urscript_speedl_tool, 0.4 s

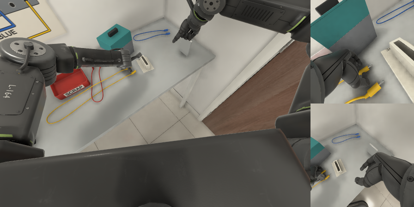R 85 335 452, -58 81 -13, 40 42 82, 13, tips 13 21 104, 13 58 105, 6 36 62, -8 34 56, -18 33 50. L -161 561 503, 15 98 12, 61 0 -79, 14, tips 14 -21 90, 14 -58 92, 5 -36 63, -8 -34 55, -18 -33 50. Base. Head -7 64. Camera 560, 0 90 43, 100 0 0

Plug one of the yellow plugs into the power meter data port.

speedl(in_tool([0.000, 0.000, 0.000, 0.00, 0.00, 0.00]), a=5) # right
rq_move(213) # right
set_thumb([0.000, 0.000, 0.000]) # right
set_index([0.000, 0.000, 0.000]) # right
set_middle([0.000, 0.000, 0.000]) # right
set_ring([0.000, 0.000, 0.000]) # right
set_little([0.000, 0.000, 0.000]) # right
speedl(in_tool([-0.001, 0.001, 0.004, 0.00, 0.00, 0.00]), a=5) # left
rq_move(235) # left
set_thumb([0.000, -0.011, 0.001]) # left
set_index([0.002, 0.012, 0.002]) # left
set_middle([0.000, 0.000, 0.000]) # left
set_ring([0.000, 0.000, 0.000]) # left
set_little([0.000, 0.000, 0.000]) # left
set_base([0.000, 0.000, 0.000])
set_head([0.00, 0.00])
